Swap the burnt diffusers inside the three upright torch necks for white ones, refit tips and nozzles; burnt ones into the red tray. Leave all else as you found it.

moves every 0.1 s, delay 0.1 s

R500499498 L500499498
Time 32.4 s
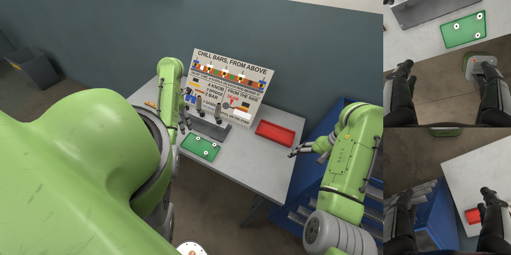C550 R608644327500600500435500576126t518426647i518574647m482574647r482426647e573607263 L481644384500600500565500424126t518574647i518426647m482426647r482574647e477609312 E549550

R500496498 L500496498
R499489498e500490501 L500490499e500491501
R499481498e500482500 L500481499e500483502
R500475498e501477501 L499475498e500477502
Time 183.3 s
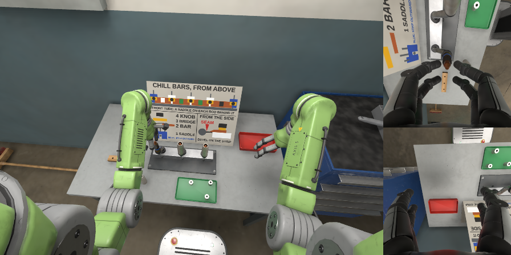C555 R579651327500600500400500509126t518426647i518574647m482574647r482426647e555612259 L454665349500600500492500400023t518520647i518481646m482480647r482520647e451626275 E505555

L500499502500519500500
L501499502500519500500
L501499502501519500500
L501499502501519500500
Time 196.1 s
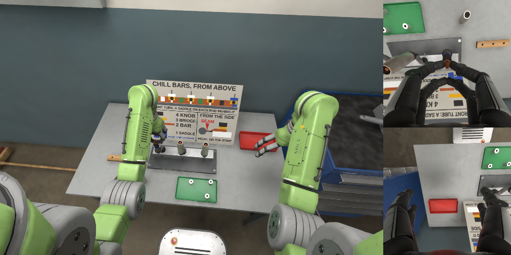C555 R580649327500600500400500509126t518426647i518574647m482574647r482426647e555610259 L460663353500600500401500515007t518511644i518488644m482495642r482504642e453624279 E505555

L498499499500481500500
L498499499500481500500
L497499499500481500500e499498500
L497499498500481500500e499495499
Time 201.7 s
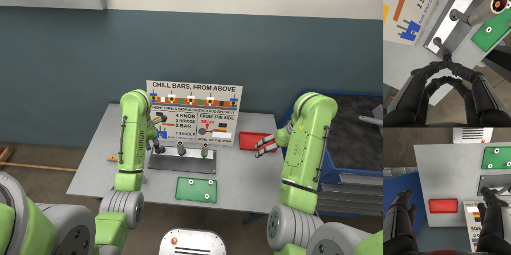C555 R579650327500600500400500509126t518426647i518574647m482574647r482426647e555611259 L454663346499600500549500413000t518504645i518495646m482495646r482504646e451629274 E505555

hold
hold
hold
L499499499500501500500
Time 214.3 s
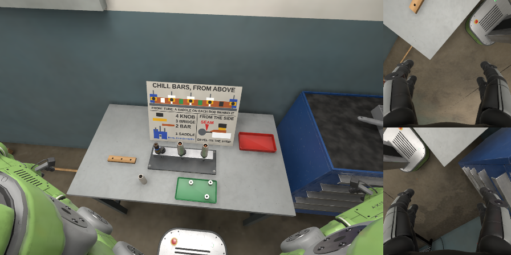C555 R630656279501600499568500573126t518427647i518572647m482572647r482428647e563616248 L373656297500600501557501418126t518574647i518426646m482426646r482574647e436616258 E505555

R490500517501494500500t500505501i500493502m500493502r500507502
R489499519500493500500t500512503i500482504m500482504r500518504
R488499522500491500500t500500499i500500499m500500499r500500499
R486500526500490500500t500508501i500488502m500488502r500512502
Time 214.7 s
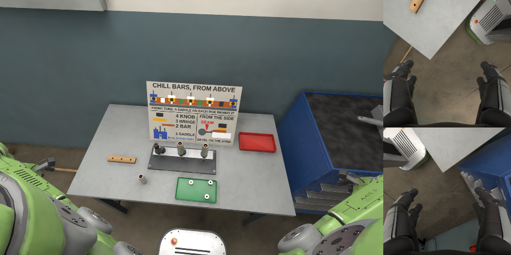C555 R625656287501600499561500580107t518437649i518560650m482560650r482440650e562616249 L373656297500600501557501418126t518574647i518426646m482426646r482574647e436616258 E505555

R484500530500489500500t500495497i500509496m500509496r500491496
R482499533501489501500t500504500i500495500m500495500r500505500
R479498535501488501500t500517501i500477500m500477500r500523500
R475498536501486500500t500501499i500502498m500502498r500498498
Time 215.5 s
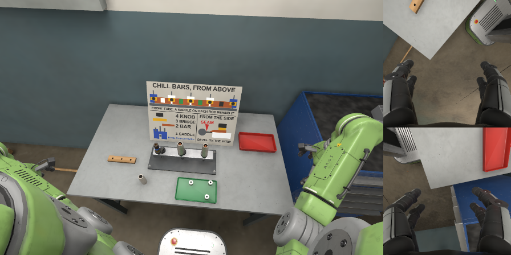C555 R605656316501600499526500597102t518440647i518559648m482559648r482441648e561616257 L373656297500600501557500418126t518574647i518426646m482426646r482574647e436616258 E505555

R461495525501485501500i500499499m500499499r500501499
R461495524500485501500t500504500i500499500r500501500
R461495523500485501500t500504501i500497501m500497501r500503501
R461495522501486501500t500512501i500484502m500485502r500516502
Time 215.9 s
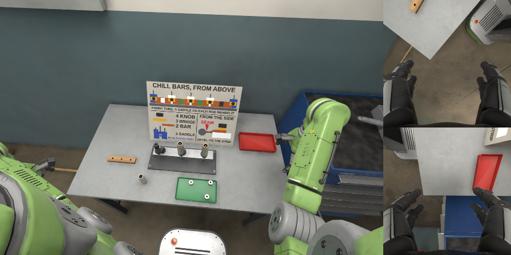C555 R588654328501600499503501600101t518443647i518559647m482559647r482441647e558615261 L373656297500600501557500418126t518574647i518426646m482426646r482574647e436616258 E505555

R460496522501486501500t500502500i500496500m500496500r500504500
R459497520501485500500t500499499i500498499m500498499r500502499
R457496517501485500500t500498499i500502499m500502499r500498499
R455496513500486501500i500498499m500498499r500502499
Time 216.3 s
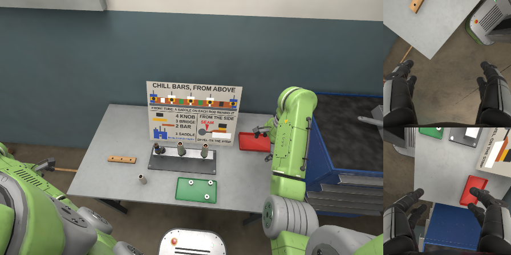C555 R570652337501600500481500598090t518446647i518552647m482552647r482448647e555614265 L373656297500600501557500418126t518574647i518426646m482426646r482574647e436616258 E505555

R454496510500486501500t500502500i500499500m500499500r500501500
R454497508501485501500t500510500i500485500m500485500r500515500
R455497507501485501500t500502500i500498500m500498500r500502500
R455498507500485501500t500504500i500495500m500494500r500505500 L501499499
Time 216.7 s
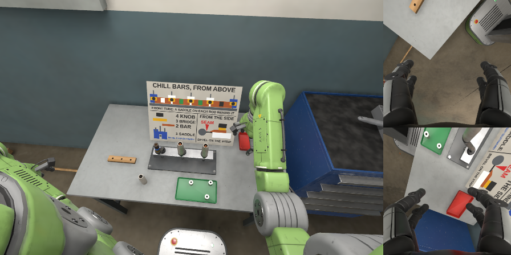C555 R550651342501600500460500592076t518453647i518545647m482545647r482455647e550613269 L373656297500600501557500418126t518574647i518426646m482426646r482574647e436616258 E505555

R454498507500486501500t500515499i500479497m500479497r500521497
R453498507500486501500t500502500i500498500m500498500r500502500
R454498506501485501500t500499500
R455497505501485501500t500499500i500506500m500506500r500494500
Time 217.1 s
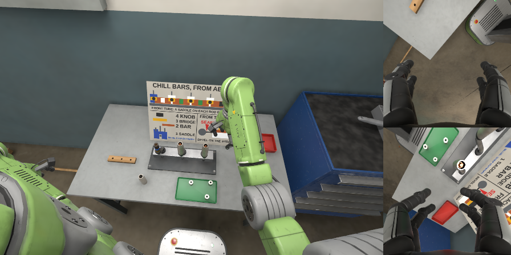C555 R529650346501600500441501581061t518459647i518536647m482536646r482464647e543612273 L373656297500600501557500418126t518574647i518426646m482426646r482574647e436616258 E505555

R455498504500485501500t500502500i500502500m500502500r500498500
R455500504500486501500i500498500m500498500r500502500
R454501503501486501500t500503500i500496500m500496500r500504500
R454500502501485501500t500511499i500484498m500484498r500516498
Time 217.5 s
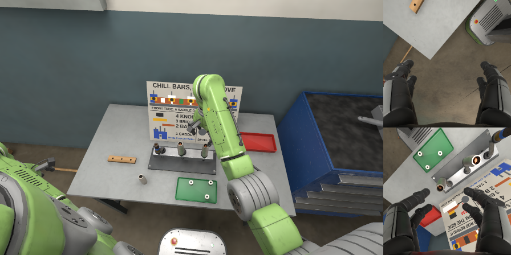C555 R509650348501600500424501565065t518459647i518540647m482540647r482460647e535611279 L373656297500600501557500418126t518574647i518426646m482426646r482574647e437616258 E505555

R454499502501485501500t500504500i500497500m500497500r500503500
R455499502500486501500t500511498i500485497m500485497r500515497
R456499502500486501500t500500501i500503501m500503501r500497501
R457499503501486501500t500500501i500502501m500502501r500498501
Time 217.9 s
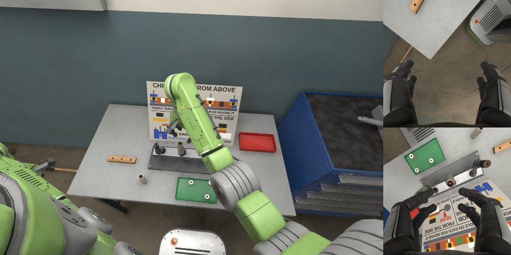C555 R488650349501600499412501547042t518470646i518527645m482527645r482473645e526609284 L373656297500600501557500418126t518574647i518426646m482426646r482574647e437616258 E505555

R459500503501487501500t500498501
R461500503501488501500t500501500i500500501m500500501r500500501
R465502502501489501500t500502500i500499500m500499500r500501500
R469505501501490501500t500503500i500498500m500498500r500502500
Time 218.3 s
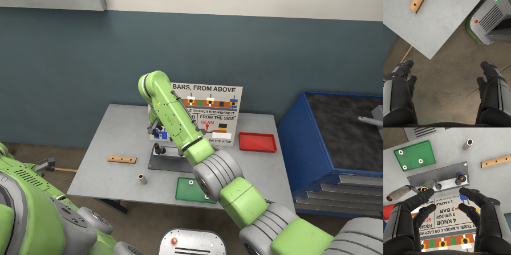C555 R470651351501600500404501529047t518468647i518532647m482531647r482469647e515605289 L373656297500600501557500418126t518574647i518426646m482426646r482574647e437616258 E505555

R476510501501491501500t500506499i500492498m500492498r500508498
R484514502501493501500t500502500i500498500m500498500r500502500
R491516501500494501500
R496516500500494501500i500501501r500498501
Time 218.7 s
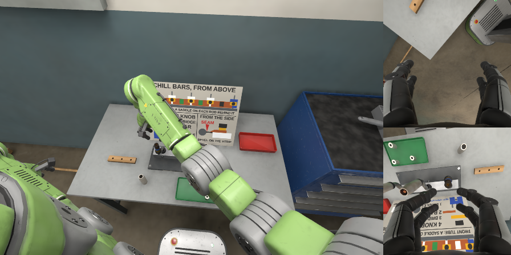C555 R460656352501600500401501516039t518472646i518527646m482527646r482473646e508603292 L374656297500600501557500418126t518574647i518426646m482426646r482574647e437616258 E505555

R499513500501495501500
R500510499501497501500
R501507499501498501500
R502505498
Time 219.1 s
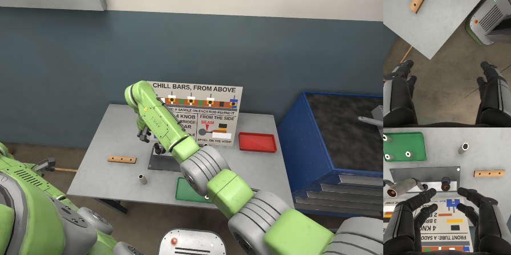C555 R458662352500600500400500510040t518472647i518528647m482528647r482471647e507604292 L374656297500600501557500418126t518574647i518426646m482426646r482574647e437616258 E505555

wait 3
R501499499
hold
R502498499
hold
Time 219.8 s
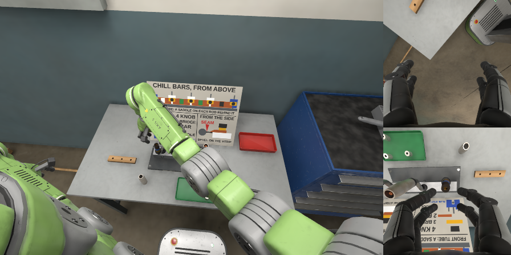C555 R459663352500600501400500509040t518472647i518528647m482528647r482471647e508605292 L374656297500600501557500418126t518574647i518426646m482426646r482574647e437616258 E505555

hold
hold
R501502499t500501500m500499500r500501500
R501505499i500499500
R502508500t500505499i500493498m500493499r500507498
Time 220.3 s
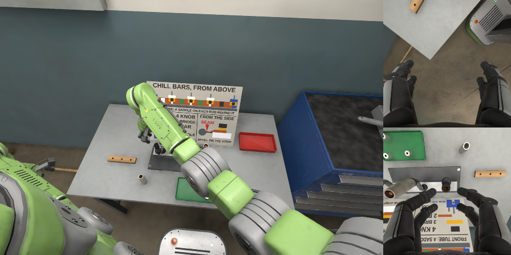C555 R459663352500600501400500509039t518472647i518528647m482528647r482472647e508606292 L374656297500600501557500418126t518574647i518426646m482426646r482574647e437616258 E505555

R502510500500499500500t500502500i500498500m500498500r500503500
R503513500t500506499i500492498m500492498r500508498
R502512500t500500501i500500501m500499500r500500501
R502510500t500499500i500502500m500501500r500498500
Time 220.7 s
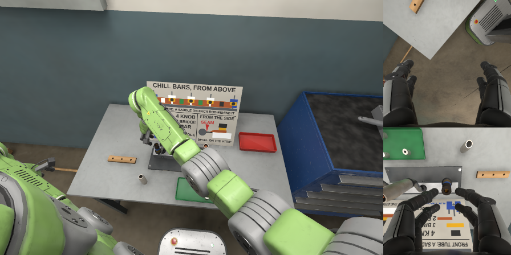C555 R459668352500600500400500508029t518477646i518522646m482522646r482478646e508607292 L374656297500600501557500418126t518574647i518426646m482426646r482574647e437616258 E505555

R501506499500500501500m500503501r500497501
R502503498t500499500i500502500
hold
R501499499
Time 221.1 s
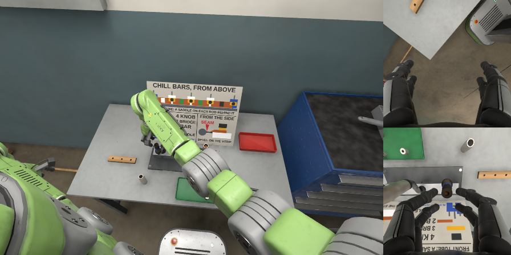C555 R460671352500600500400500508034t518475646i518525646m482524646r482475647e508608292 L374656297500600501557500418126t518574647i518426646m482426646r482574647e437616258 E505555

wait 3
R501499498t500503500i500498500m500498500r500503500
Rt500502500
Rt500506498i500492498m500492498r500509498
Rt500502500i500497500m500498500r500502500
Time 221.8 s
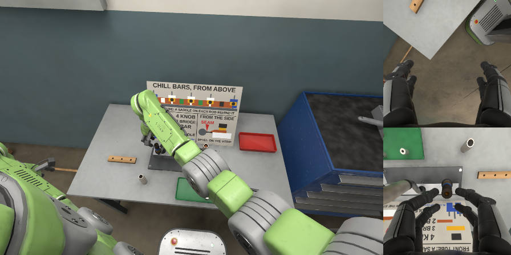C555 R459671352500600500400500508030t518477647i518523646m482523646r482478647e508608292 L374656297500600501557500418126t518574647i518426646m482426646r482574647e437616258 E505555

Rt500504499i500496499m500495499r500505499
Rt500499501i500501501m500502501r500498501
Rt500501501i500499501m500499501r500501501
Rt500503501i500497501m500497501r500504501
Rt500505500r500505500
Rt500505500i500495500m500495500r500506500
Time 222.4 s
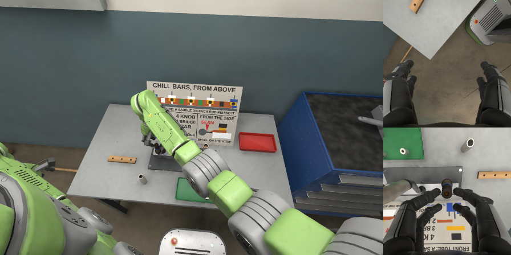C555 R459671352500600500400500508022t518481647i518519646m482519647r482482647e508608292 L374656297500600501557500418126t518574647i518426646m482426646r482574647e437616258 E505555

Rt500501500i500499500m500495500r500506500
Rm500495500r500506500
Rm500495500r500506500
Rm500495500r500506500
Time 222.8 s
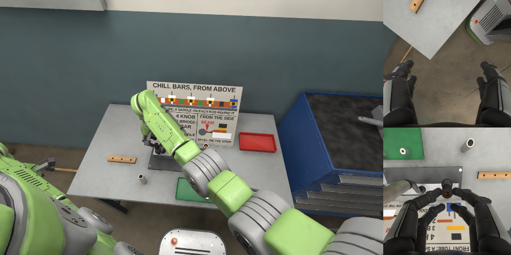C555 R459671352500600500400500508018t518483647i518518647m482513647r482489647e508608292 L374656297500600501557500418126t518574647i518426646m482426646r482574647e437616258 E505555

Rm500494500r500505500
Rm500494500
Rt500504499i500495499m500497498r500504498
Rt500508497i500489496m500491495r500510494
